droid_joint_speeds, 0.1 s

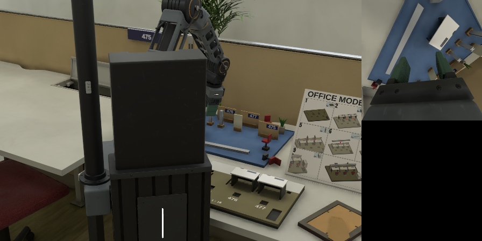R joints 42 29 112 18 39 25, 404 -261 139, 15 13 -98, 97 14 17, 60. Torso joints 489. Base. Camera -1267 136 812, 91 -16 -39, -17 -99 0

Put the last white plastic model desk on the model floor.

[-0.31, 0.41, -0.49, 0.18, 0.09, 1.40, 0.36, 0.000, 0.000, 0.000, 0.00]
